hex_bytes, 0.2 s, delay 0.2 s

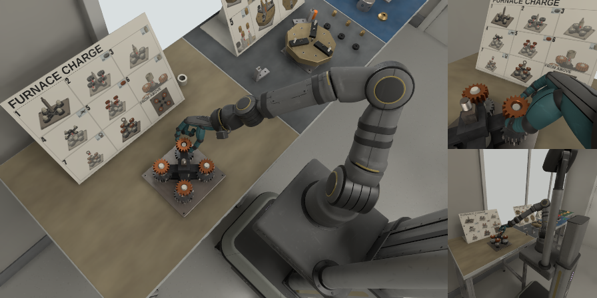R -28 816 374, -40 77 -50, -78 0 63, 25, tips 12 13 104, 12 64 105, 5 38 53. Base. Camera 912, 9 91 40, 99 -10 0

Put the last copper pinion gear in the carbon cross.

7F780180A800800800DF1800800800800800800800800800800800800
